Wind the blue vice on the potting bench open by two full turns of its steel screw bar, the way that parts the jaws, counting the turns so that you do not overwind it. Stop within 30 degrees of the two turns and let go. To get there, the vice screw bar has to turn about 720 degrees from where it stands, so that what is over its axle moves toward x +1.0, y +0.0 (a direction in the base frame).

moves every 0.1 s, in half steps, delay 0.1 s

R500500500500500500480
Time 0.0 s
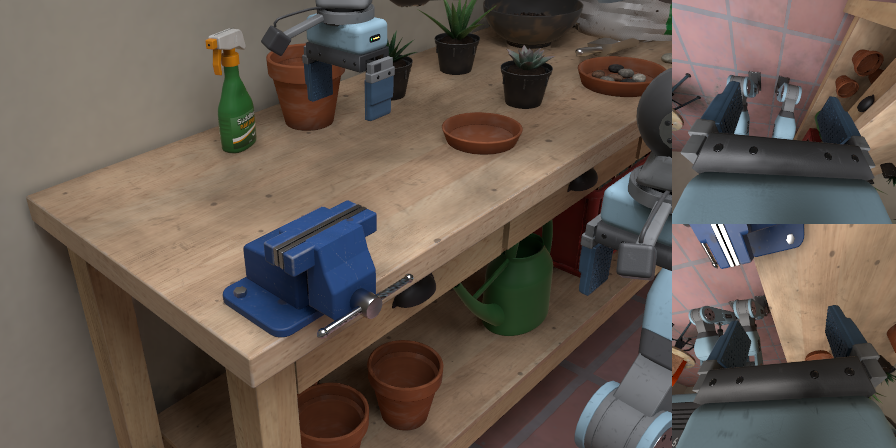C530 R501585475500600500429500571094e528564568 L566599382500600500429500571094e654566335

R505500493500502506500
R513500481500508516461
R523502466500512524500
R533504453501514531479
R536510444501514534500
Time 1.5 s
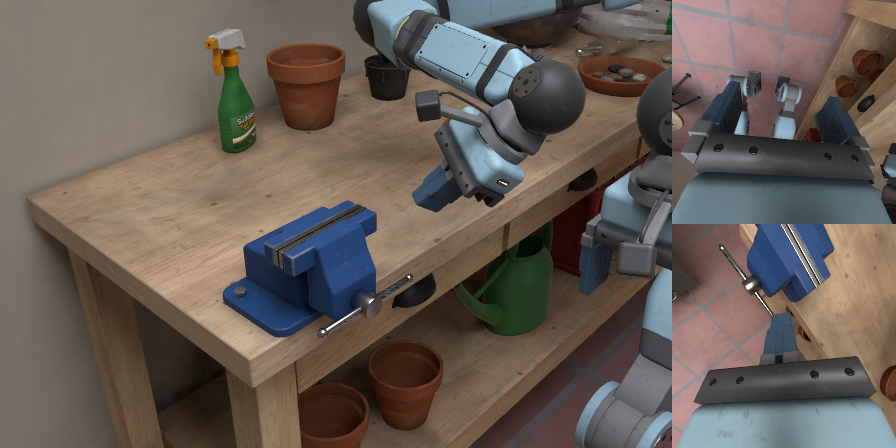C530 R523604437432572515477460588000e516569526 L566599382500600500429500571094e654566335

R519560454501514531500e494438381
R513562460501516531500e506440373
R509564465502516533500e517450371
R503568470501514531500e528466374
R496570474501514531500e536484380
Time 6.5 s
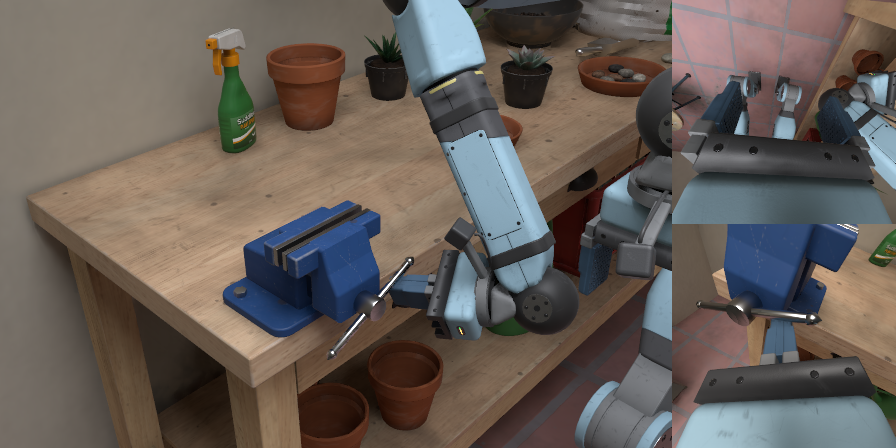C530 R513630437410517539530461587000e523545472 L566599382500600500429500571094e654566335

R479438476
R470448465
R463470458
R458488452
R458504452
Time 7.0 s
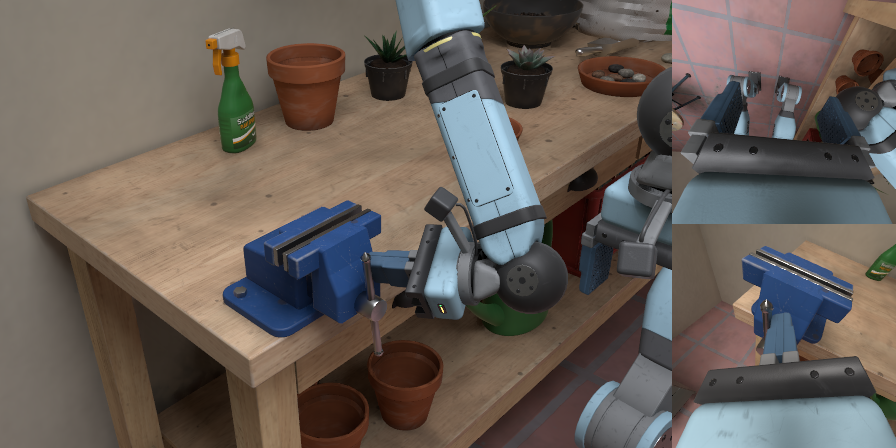C530 R505618429410517540532461587000e524535473 L566599382500600500429500571094e654566335

R460520455
R464538459
R468554464
R480566477
R493568492
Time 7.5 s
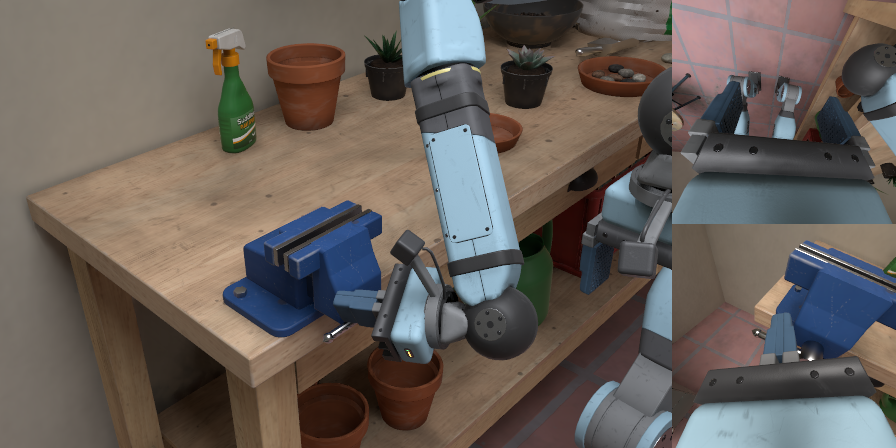C530 R496626419410516541532461586000e527542466 L567599382500600500429500571094e654566335

R507566508
R519564518
R528558529
R537544539e493528514
R544522547
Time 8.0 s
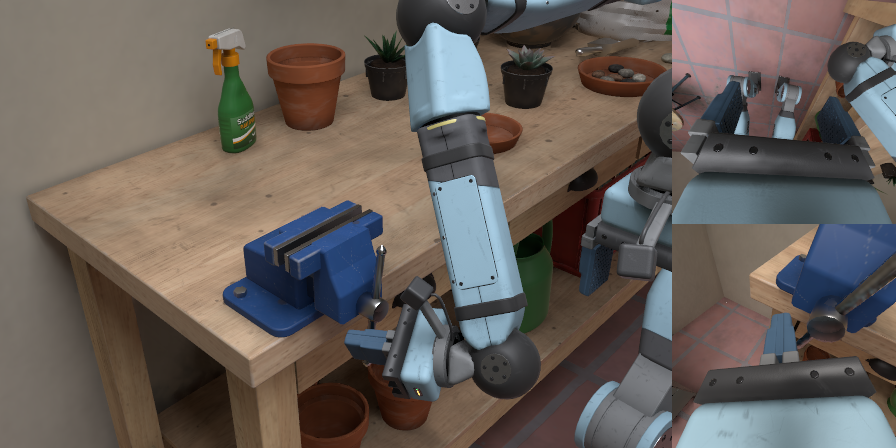C530 R500641423410516540531461587000e528553463 L566600382500600500429500571094e654566335

R548504548
R544490544
R537480539
R532476536
R520474523
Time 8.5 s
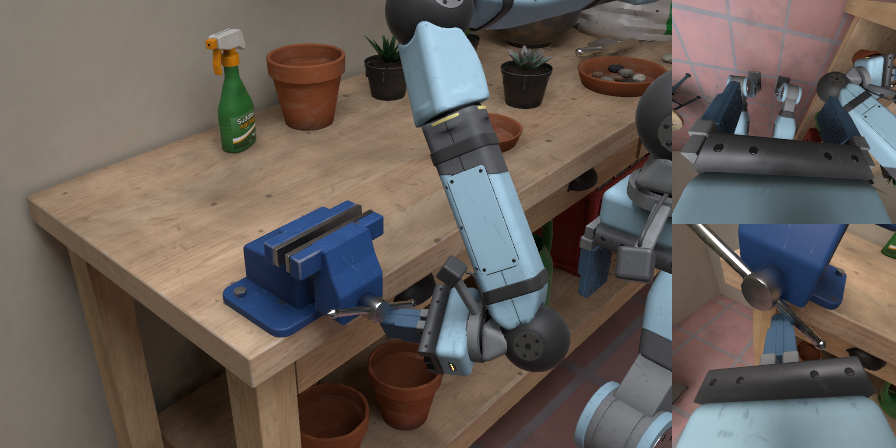C530 R511640433410517539531461587000e525552468 L566600382500600500429500571094e654566335

R511482512
hold
hold
R503500497
R511504488
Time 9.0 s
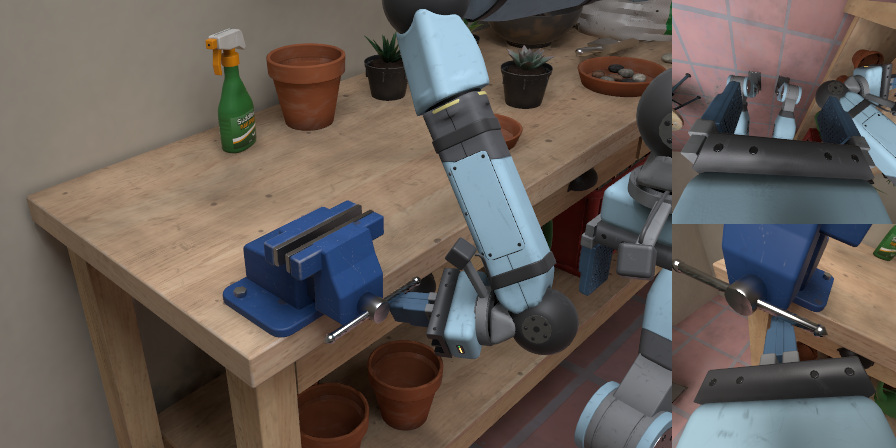C530 R513637435410517540531461587000e524550469 L566599382500600500429500571094e654566335

R521506476
R532508467
R539510460500500497540
R542512457499500496540
R541514459497500497540
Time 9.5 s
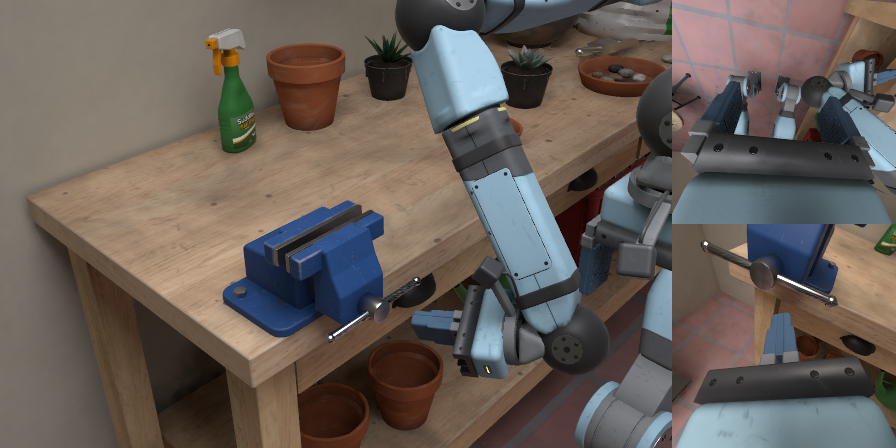C530 R521639427410518540531461587000e528553463 L566599382500600500429500571094e654566335

R533518465497500497540
R527518473499500496540
R517516483499500496540
R512512489499500498534
R506506495
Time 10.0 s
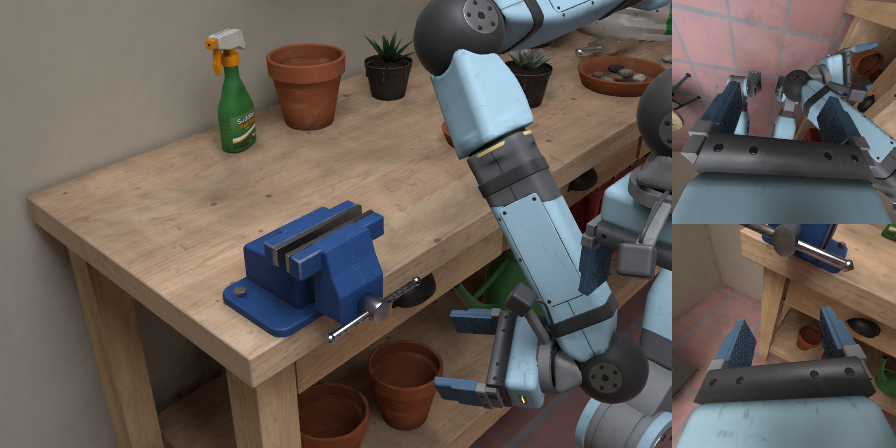C530 R528644420411521540530462587090e533558456 L566599382500600500429500571094e654566335

hold
hold
hold
hold
hold
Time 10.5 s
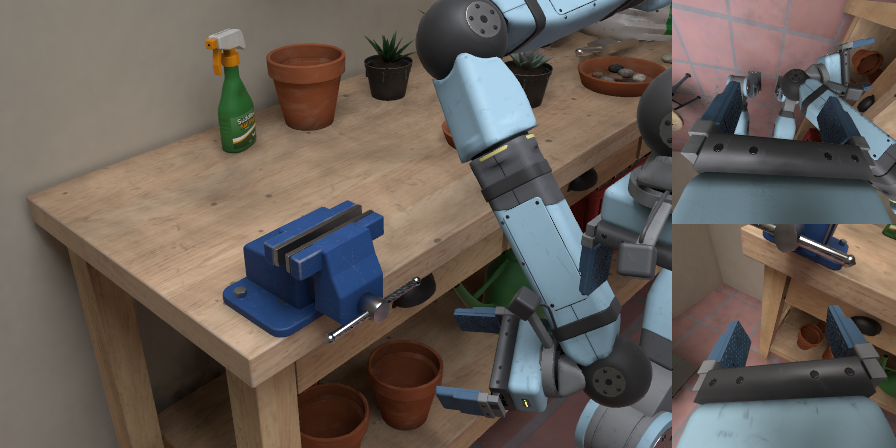C530 R529644419411521540530462587094e533559456 L566599382500600500429500571094e654566335

hold
hold
hold
